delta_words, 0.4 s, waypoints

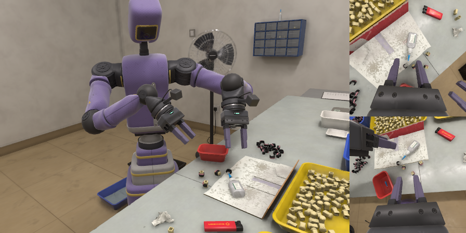R 27 272 659, 65 64 -40, -62 14 -77, 24. L 158 284 624, -3 84 -54, -99 -11 -11, 35. Camera 1139, -1 30 95, 100 4 0

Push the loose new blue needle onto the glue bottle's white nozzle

done
